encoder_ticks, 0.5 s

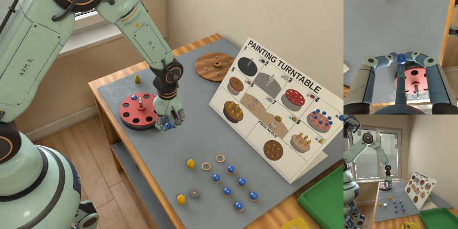R joints -1 35 115 -1 26 -138, 447 3 89, 1 -1 -100, -76 65 -1, 19, tips 0 -16 146, 16 9 146, -15 9 146. Torso joints 321. Base. Camera 152 -520 844, 33 56 -76, 86 -52 -1
2041,2451,3354,2038,2338,481,19,0,-16,146,16,9,146,-15,9,146,321,0,0,2048

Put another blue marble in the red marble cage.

1882,2404,3463,2012,2281,663,3,0,-8,143,5,4,141,-7,4,141,321,0,0,2048
